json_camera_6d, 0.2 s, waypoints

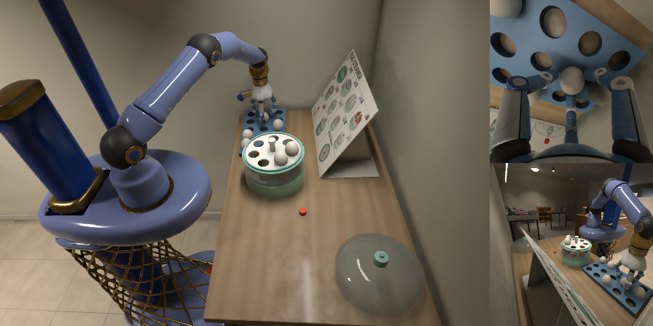R 81 -200 1295, 13 73 67, 15 -68 72, 45, tips 0 -31 146, 27 15 147, -27 15 147. Base. Camera 780, -13 -73 -67
{"arm": {"position": [0.081, -0.200, 1.295], "rotation": [-0.980, -0.003, 0.201, 0.149, -0.682, 0.716], "gripper": 0.045, "thumb": [0.000, -0.031, 0.146], "index": [0.027, 0.015, 0.147], "middle": [-0.027, 0.015, 0.147]}, "base": [0.000, 0.000, 0.000]}

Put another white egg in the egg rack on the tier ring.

{"arm": {"position": [0.081, -0.200, 1.295], "rotation": [-0.980, -0.003, 0.201, 0.149, -0.682, 0.716], "gripper": 0.037, "thumb": [0.000, -0.027, 0.146], "index": [0.023, 0.013, 0.147], "middle": [-0.023, 0.013, 0.147]}, "base": [0.000, 0.000, 0.000]}
